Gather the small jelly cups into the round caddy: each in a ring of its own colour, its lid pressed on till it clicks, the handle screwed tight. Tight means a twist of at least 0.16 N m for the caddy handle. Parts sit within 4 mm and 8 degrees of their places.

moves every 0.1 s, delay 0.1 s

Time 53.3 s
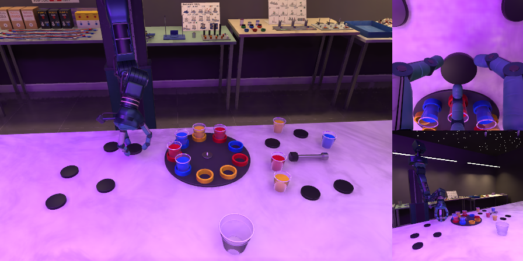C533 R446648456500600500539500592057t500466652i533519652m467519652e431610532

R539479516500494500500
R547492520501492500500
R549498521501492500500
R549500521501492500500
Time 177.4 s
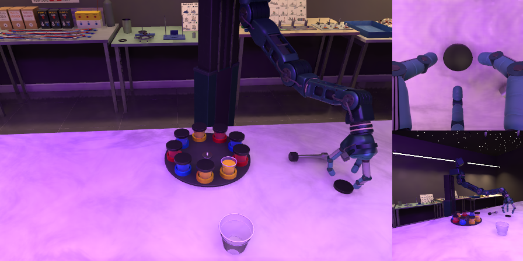C533 R623654423500600501483499599072t500456653i538522652m462522653e594599500

hold
R500501500t500501500i499499500m501499500
R499506500m501500500
R499513500
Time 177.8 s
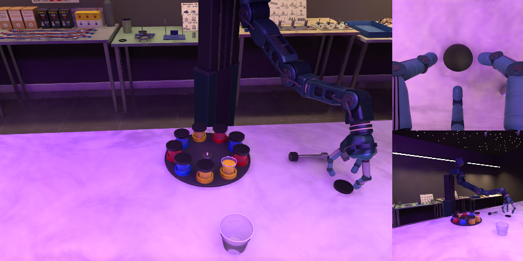C533 R623655423500600500483500599071t500456653i538522652m462522653e594599501

R499518500
R500519499
R500515500
R500510500
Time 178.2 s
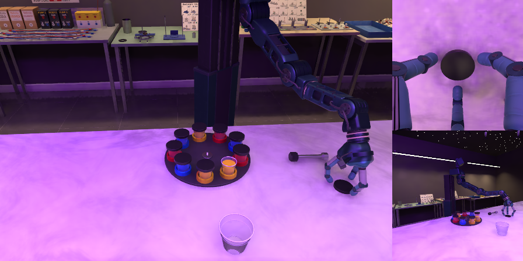C533 R623662423500600500483500599070t500457653i538522652m462522653e594599500

R500506500
hold
hold
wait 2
Rt500505500i496498500m504497500
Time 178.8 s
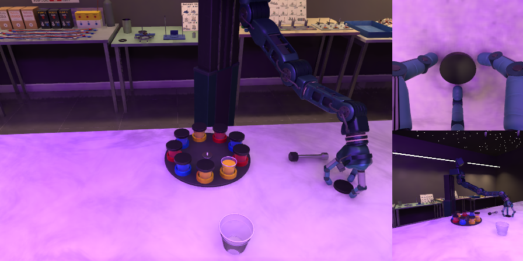C533 R623664423500600500483500599070t500457653i538522652m462522653e594599500

R500500500
Rt500505500i496497500
Rt500505500i496497500m504497500
Rt500505500i496497500m505497500
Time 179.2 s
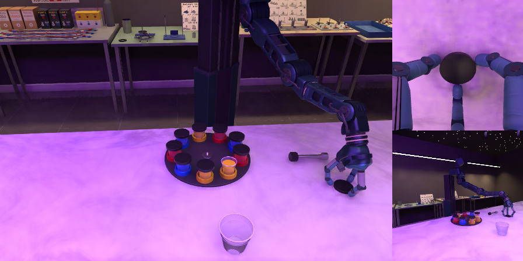C533 R623664423500600500483500599060t500463653i533519653m466520653e594599500

Rt500505500i496497500
Rt500502499i498499499m502499499
Rt500503499i496498499m504498499
R500496500
R500487500
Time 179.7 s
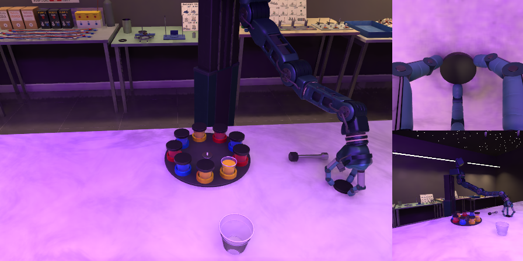C533 R622663422500600500483500599056t500465653i532518652m468519653e594599500

R500474500
R500462500
R492457502500502500500
R479457504500506500500
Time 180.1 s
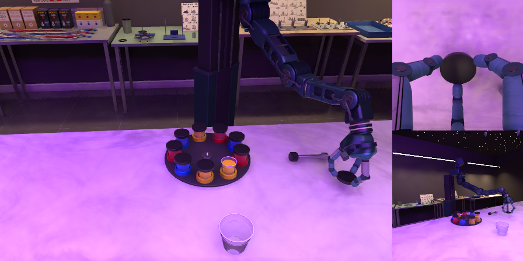C533 R622651422500600499483501599056t500465653i532518653m468519653e593600501

R465467506501510500500
R453482507501514500500
R445495508501516500500
R443500509501517500500
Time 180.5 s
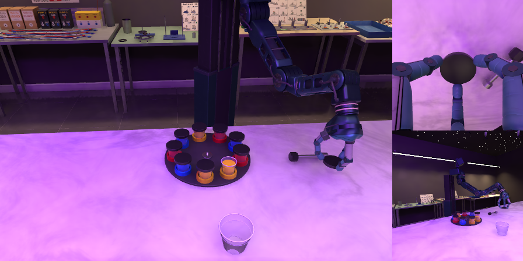C533 R606640425500600499500501600056t500465653i532518653m468519653e588605501

R444501509501518501500
R444501509501518501500
R444500509500518500500
R444500509500518500500
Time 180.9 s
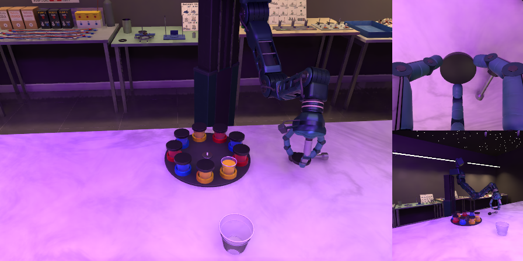C533 R582640429500600499526500597056t500465653i532518653m468519653e577612504

R445500508501518501500
R445501508501518501500
R445500509500519500500
R445500509500519500500
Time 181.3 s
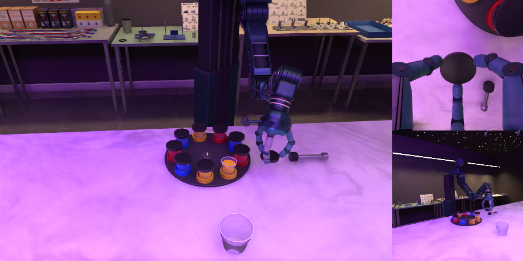C533 R555640433501600499554500584056t500465653i532518653m468519653e564616505

R447500508501518501500
R451500508501516501500
R459499506500514501500
R470500505500510500500
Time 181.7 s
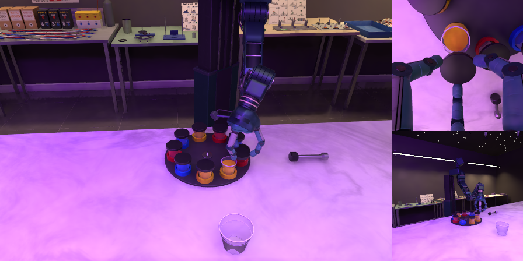C533 R534640437500600500573500568056t500465653i532518653m468519653e554615505

R482500503500506500500
hold
R499500500500501501500
R501500500
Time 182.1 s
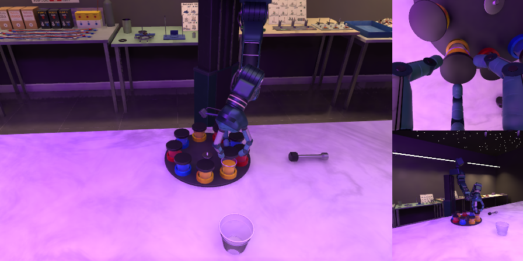C533 R529640437500600500577500564056t500465653i532518653m468519653e552615505

hold
R501503500
R500510500
R500516500
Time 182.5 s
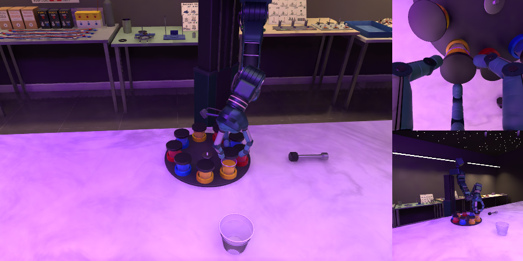C533 R529642437500600500577500564056t500465653i532518653m468519653e552616506

R501518500
R501517500
R500513500
R500507500
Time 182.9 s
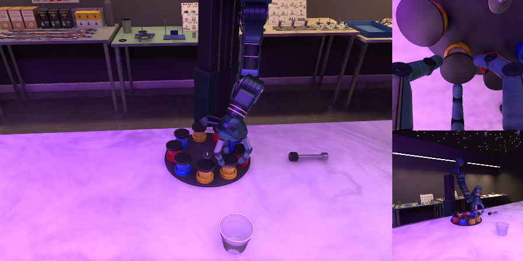C533 R529648437500600500577500564056t500465653i532518653m468519653e553618508

R500503500
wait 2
R500500500t500502499i497498499m503499499
R500499500t500501500i499499500m501500500
Rt500499500i501500500m499500500
R500498500t500499500i501501500m499501500
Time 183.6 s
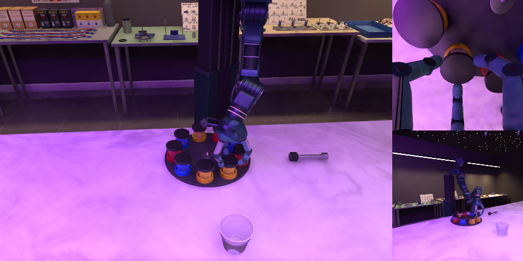C533 R529649437500600500577500564057t500464653i532518653m467519653e553618508

R500497500t500498500i502501500m498501500
R500496500t500497500i502501500m498501500
Rt500496500i502501500m498501500
hold
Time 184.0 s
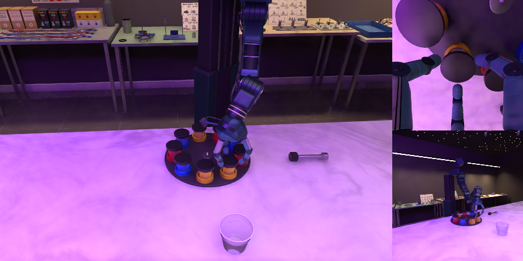C533 R529648437500600500577500564063t500461653i534520653m465520653e553618508

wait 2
R500499500
R500495500e500496500
R500489500e500489500
R500482500e500482500
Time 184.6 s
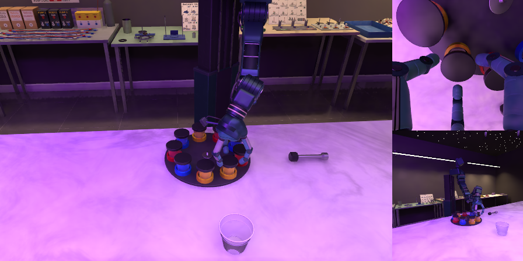C533 R529646437500600500577500564065t500459653i535520653m465520653e553616508

R500477500e500478500
R500473500e500477499
R500476500e500478499
R501479500e500480500
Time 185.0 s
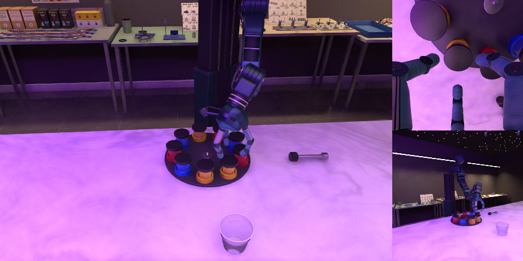C533 R529637437500600500577500564065t500459653i535520653m465520653e553608507

R501481501e500481501
R500480500e500480500
R500480500e500480500
R500480500e500480500
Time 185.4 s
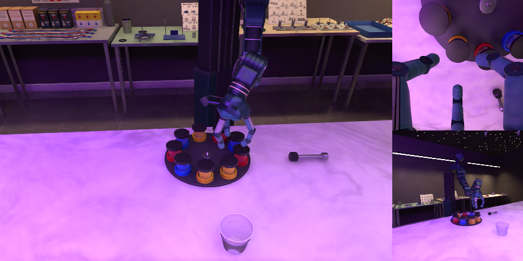C533 R529627437500600500577500564065t500459653i535520653m465520653e553597507

R500480500e500480501
R500482500e500480501
R500486500e500482502
R500493501e500490502
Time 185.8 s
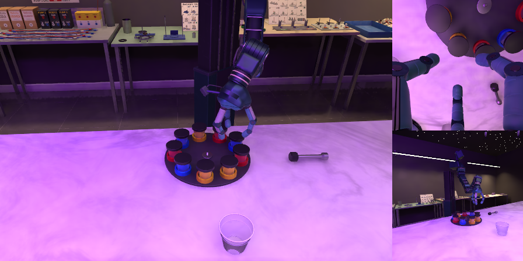C533 R529620437500600500577500564065t500459653i535520653m465520653e553591507

hold
hold
hold
hold
